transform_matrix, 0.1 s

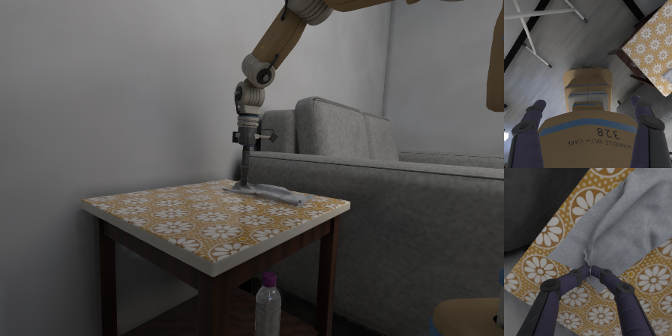R 335 -666 531, 3 -1 -100, 5 100 -1, 0, tips 0 -5 146, 0 9 148. L 284 -10 919, 0 0 -100, 0 -100 0, 126, tips 0 75 146, 0 -74 147. Camera 386 98 650, -9 -99 -11, -100 9 3
right matrix: -0.998 0.055 0.031 0.335 0.055 0.998 -0.011 -0.666 -0.031 -0.010 -0.999 0.531; gripper: 0.000; thumb: 0.000 -0.005 0.146; index: 0.000 0.009 0.148
left matrix: 1.000 0.000 -0.004 0.284 0.000 -1.000 0.001 -0.010 -0.004 -0.001 -1.000 0.919; gripper: 0.126; thumb: 0.000 0.075 0.146; index: 0.000 -0.074 0.147

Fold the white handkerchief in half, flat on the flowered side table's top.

right matrix: -0.998 0.054 0.030 0.339 0.053 0.999 -0.011 -0.662 -0.030 -0.009 -0.999 0.550; thumb: 0.000 0.011 0.138; index: 0.000 -0.019 0.133
left matrix: 1.000 0.000 -0.004 0.284 0.000 -1.000 0.000 -0.010 -0.004 0.000 -1.000 0.919
